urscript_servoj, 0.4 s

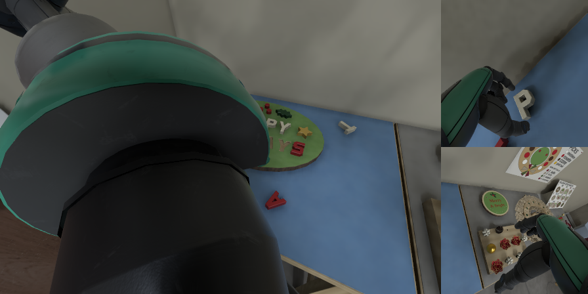R joints 119 14 -78 99 -101 100 -98, 425 67 381, 0 0 -100, 100 0 0, 96, tips 15 -12 123, 21 106 124, 4 106 125, -13 107 122, -28 104 102. L joints 51 130 -107 100 61 -43 119, -12 738 32, 0 0 -100, 53 -85 0, 42, tips 15 -8 125, 15 -86 126, 7 -44 75, -10 -40 66, -21 -39 59. Torso joints 288. Base. Head 71 47. Camera 60 75 500, 16 64 -75, 94 -33 -8
servoj([2.0728, 0.2506, -1.3686, 1.7301, -1.7629, 1.7472, -1.7029]) # right
rq_move(0) # right
set_thumb([0.015, -0.012, 0.123]) # right
set_index([0.021, 0.106, 0.124]) # right
set_middle([0.004, 0.106, 0.125]) # right
set_ring([-0.013, 0.107, 0.122]) # right
set_little([-0.028, 0.104, 0.102]) # right
servoj([0.8986, 2.2660, -1.8707, 1.7518, 1.0662, -0.7474, 2.0833]) # left
rq_move(144) # left
set_thumb([0.015, -0.008, 0.125]) # left
set_index([0.015, -0.086, 0.126]) # left
set_middle([0.007, -0.044, 0.075]) # left
set_ring([-0.010, -0.040, 0.066]) # left
set_little([-0.021, -0.039, 0.059]) # left
set_torso([0.288])
set_base([0.000, 0.000, 0.0000])
set_head([1.2393, 0.8217])

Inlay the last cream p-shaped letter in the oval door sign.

servoj([0.9080, 2.2378, -1.8955, 1.7353, 1.0432, -0.7372, 2.1128]) # left
rq_move(142) # left
set_thumb([0.015, -0.008, 0.124]) # left
set_base([0.000, 0.000, 0.0001])
